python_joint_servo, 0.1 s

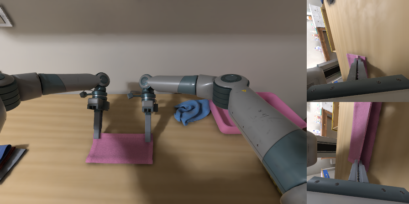R joints 83 6 -101 69 132 -100 -28, 474 25 785, -77 0 -64, 64 0 -77, 3. L joints 88 35 -110 80 127 -105 134, 490 256 785, -77 -1 -64, 64 0 -77, 3. Torso joints 581. Base. Head 0 42. Camera 140 1 1313, 74 0 -67, 0 -100 0
right.servo_j([1.445, 0.112, -1.770, 1.212, 2.300, -1.740, -0.482])
right.gripper.move(0.003)
left.servo_j([1.543, 0.605, -1.924, 1.404, 2.215, -1.836, 2.335])
left.gripper.move(0.003)
torso.move(0.581)
base.move(0.000, 0.000, 0.000)
head.move(0.001, 0.733)

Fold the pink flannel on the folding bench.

right.servo_j([1.447, 0.114, -1.769, 1.220, 2.302, -1.739, -0.476])
right.gripper.move(0.017)
left.servo_j([1.544, 0.607, -1.923, 1.409, 2.218, -1.837, 2.337])
left.gripper.move(0.018)
